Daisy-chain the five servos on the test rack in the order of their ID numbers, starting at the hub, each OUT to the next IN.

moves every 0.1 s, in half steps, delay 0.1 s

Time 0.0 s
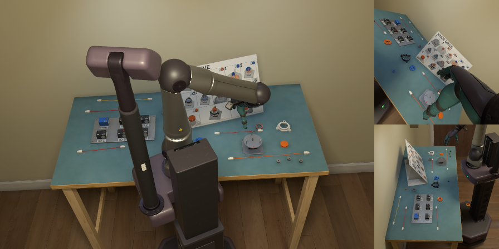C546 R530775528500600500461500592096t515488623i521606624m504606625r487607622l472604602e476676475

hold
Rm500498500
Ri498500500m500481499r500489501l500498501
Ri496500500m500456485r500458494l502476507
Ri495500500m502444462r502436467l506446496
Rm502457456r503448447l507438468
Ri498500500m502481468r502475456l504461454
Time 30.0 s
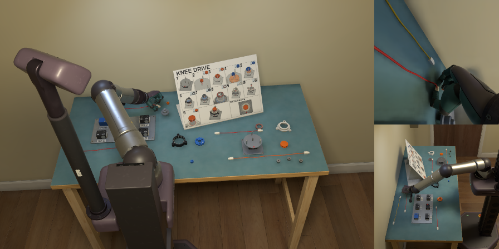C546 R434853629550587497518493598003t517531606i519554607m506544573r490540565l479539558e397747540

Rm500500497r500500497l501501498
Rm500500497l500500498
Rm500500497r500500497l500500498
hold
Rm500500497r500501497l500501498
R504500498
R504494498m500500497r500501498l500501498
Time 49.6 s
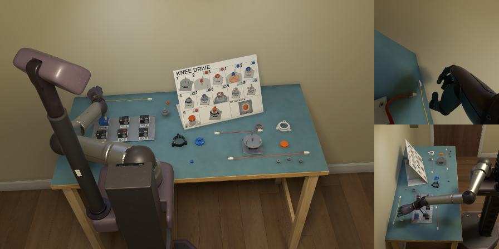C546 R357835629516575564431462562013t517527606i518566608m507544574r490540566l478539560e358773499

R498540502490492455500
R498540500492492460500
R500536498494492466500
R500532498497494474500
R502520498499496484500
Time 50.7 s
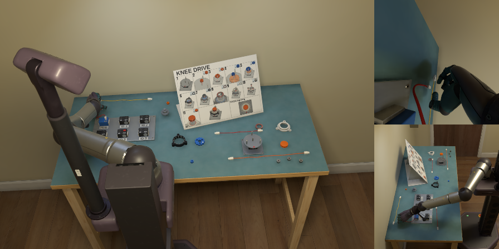C546 R357846630538570560419493559013t517527606i518566608m507544574r490540566l478539560e361769506

R502522500502498498500
R502524500
R502522500
R502522498
R502520498
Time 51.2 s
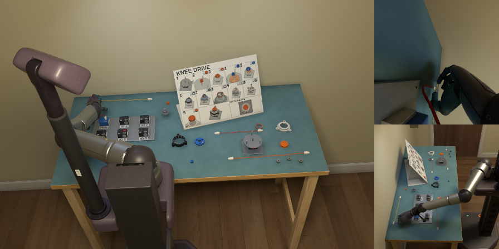C546 R357850630538569561419493558013t517527606i518566608m507544574r490540566l478539560e361773506

R502516498
hold
hold
Rt502499501
Rt502504501i500495500
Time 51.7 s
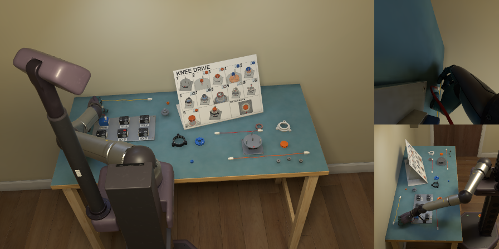C546 R357853630538569561419493558012t515528606i518566608m507544574r490540566l478539560e362776506

hold
hold
Ri500495500
Rt502502500i501495500
Rt502502500
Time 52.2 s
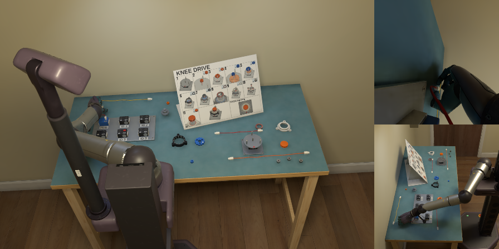C546 R357853630538569561419493558006t516531606i518561608m507544574r490540566l478539560e362776506

Rt502503500i501495500
Rt501503500i500495500
Rt501504500i500495500
Ri501495500
Rt501503500i501494499
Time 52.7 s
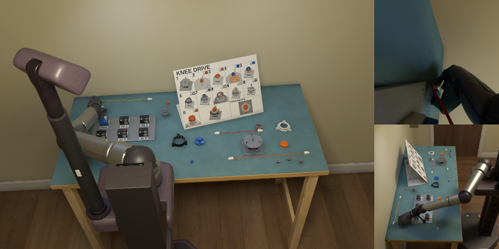C546 R357853630538569561419493558001t517535606i518557608m507544574r490540566l478539560e362776506

Rt501500499i501497498
Rt501504497i501493495m500500498r500500498l501500498
Rt501508495i502490493m500500497r500500497
Rt501509495i502489494m500500497l501500497
Rt501509496m500500497r500500497l501500497
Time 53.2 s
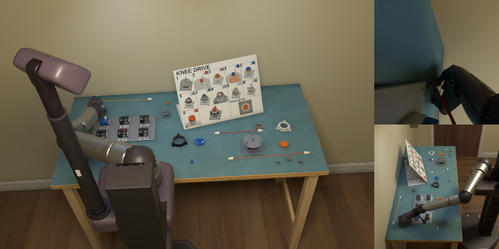C546 R357853630538569561419493558000t517536605i519556607m507544572r490540564l479539558e362776506

Rm500500497r500500497
Rm500500497l500500498
Rt501510496i502488494m500500497r500500497l500500498
hold
Rm500500497r500501497l500501498
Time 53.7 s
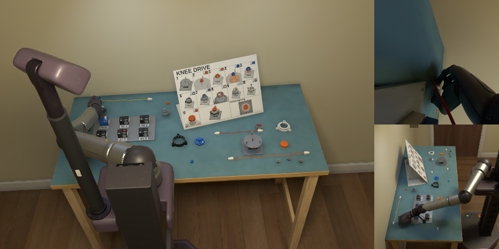C546 R357853630538569561419493558000t518537605i519556608m507544568r490540560l479539555e362776506

hold
Rm500500497r500501498l500501498
R504510494
R504504494
R504498494t502510494m500501499r499501499l500501499
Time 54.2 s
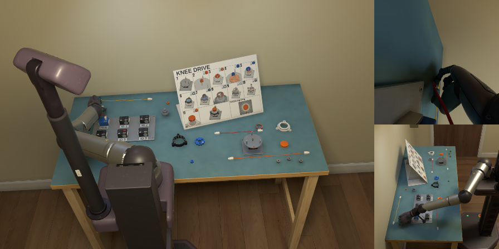C546 R357852631537569562419492558000t517537606i523555608m507544564r490541557l478540552e362776506

R504490494
R506480494498500500500
R512466491496508502500t502510495r500502499
R519460489492516506500t501506497i497492496
R525460483488526509500t501504498i497495497
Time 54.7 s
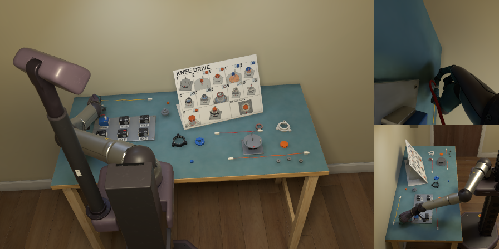C546 R358850630538570560419493559000t518537606i523554608m507545563r490542556l478541551e361772506

R527462481483532513500
R529464479483536517500
R531466478483540519500t501506497i501494496
R533470476483540519500i501493496
R533470474483540519500t501505498i501495497
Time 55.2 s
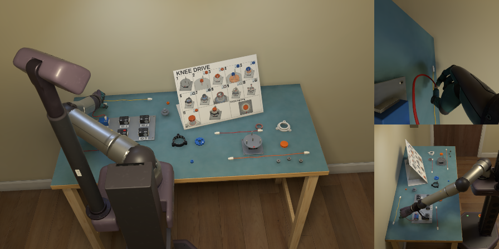C546 R364842625542580542438493578000t518536606i519555608m507545563r490543556l478541551e366750512

R535472474485540521500
R535474474487540521500
R535476472487540523500e539444518
R535476472489540523500e535448514
R534476470491540524500
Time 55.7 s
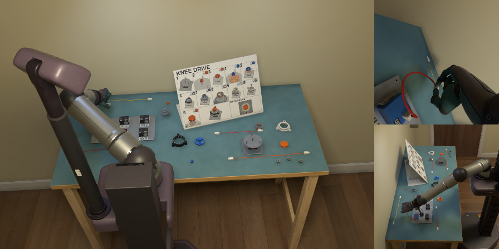C546 R371837619538590521463494593000t518536606i519555608m507545563r490543556l478541551e374735517

R534478468493540524500
R532482466493540524500
R534484466495542526500
R532486464497542526500
R528486459499542526500
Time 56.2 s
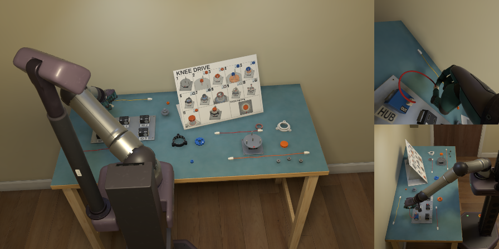C546 R377834612525597507493494600000t518536606i519555608m507545563r490543556l478541551e379726517

R524488455501540524500
R516490453503540524500
R510494452503540524500
R504496452505540524500
R498496452507540524500
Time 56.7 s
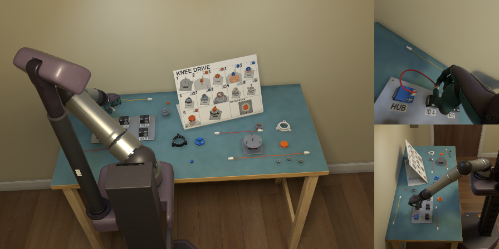C546 R380832603508600503524495597000t518536606i519555608m507545563r490543556l478541551e377721511

R492498452507540522500
R488498451509540522500
R486500453511540523500
R482500453513540523500
R480500455513540521500
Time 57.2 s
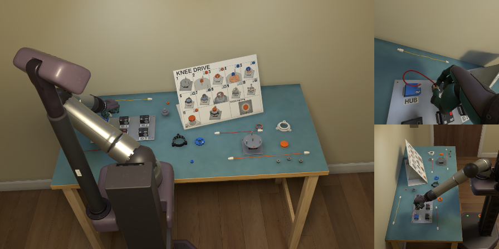C546 R377832595494599508549495587000t518536606i519555608m507545563r490543556l478541551e370721501

R478500457515540521500
R478502457515540519500
R476502457517540519500
R476502455517540517500
R476502455519542515500
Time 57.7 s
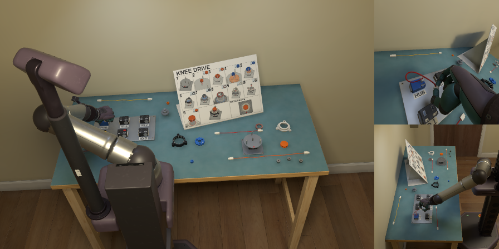C546 R372832586484596522573496569000t518536606i519555608m507545563r490543556l478541551e362726487

R478502457519542515500
R476504457521540513500e472552428
R476506457521540513500
R476508457523540511500
R478512459524540509500
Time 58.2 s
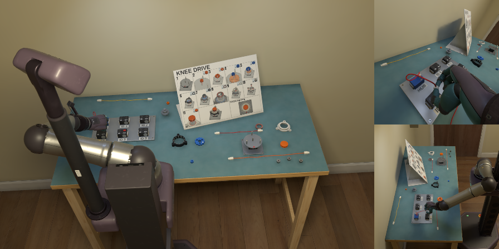C546 R366833577484589543591497541000t518536606i519555608m507545563r490543556l478541551e355736472

R478520463524540507500
R484526467524540507500
R487530477522538505500
R495528488522534505500
R498522494518528503500
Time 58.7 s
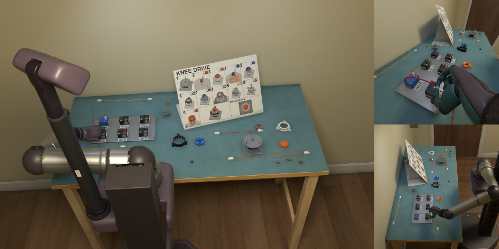C546 R362838571495579561599497513000t518536606i519555608m507545563r490543556l478541551e351752461

R500516498512522503500
R502508498506512500500
R502504500
hold
hold
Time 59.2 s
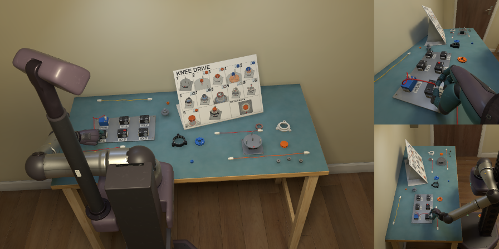C546 R362840571502575566600497501000t518536606i519555608m507545563r490543556l478541551e351760461

hold
R502498508
R503498518502500500500
R503500526t500504498
R504502530502498498500
R503502526
R503502520
